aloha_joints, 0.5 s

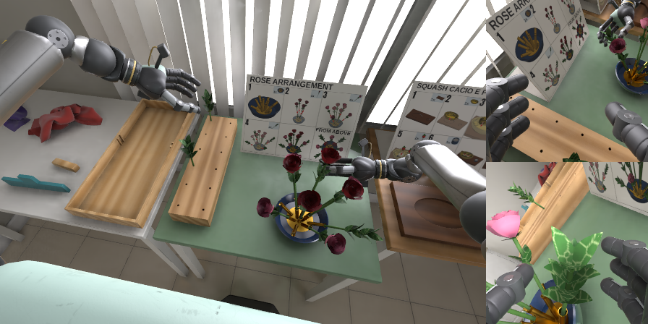R joints 60 29 -81 30 -65 67 136, 612 -170 113, 4 96 -27, 66 -23 -72, 74, tips 0 -42 145, 23 41 146, 0 50 146, -23 41 147. L joints 58 62 -45 92 -65 22 143, 619 248 333, 31 -74 -59, -92 -40 1, 74, tips 0 47 145, 23 -45 147, 0 -45 147, -23 -45 146. Torso joints 781. Base. Camera 129 14 739, 59 11 -80, 18 -98 0
[1.020, 1.079, -0.790, 1.606, -1.143, 0.375, 2.496, 0.59, 0.000, 0.047, 0.145, 0.023, -0.045, 0.147, 0.000, -0.045, 0.147, -0.023, -0.045, 0.146, 1.045, 0.503, -1.410, 0.517, -1.143, 1.170, 2.380, 0.59, 0.000, -0.042, 0.145, 0.023, 0.041, 0.146, 0.000, 0.050, 0.146, -0.023, 0.041, 0.147, 0.781, 0.000, 0.000, 0.000]

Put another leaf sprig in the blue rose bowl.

[1.020, 1.079, -0.790, 1.606, -1.143, 0.375, 2.497, 0.59, 0.000, 0.047, 0.145, 0.023, -0.045, 0.147, 0.000, -0.045, 0.147, -0.023, -0.045, 0.146, 1.086, 0.561, -1.537, 0.512, -1.087, 1.305, 2.424, 0.55, 0.000, -0.042, 0.145, 0.023, 0.040, 0.146, 0.000, 0.045, 0.146, -0.023, 0.041, 0.146, 0.781, 0.000, 0.000, 0.000]
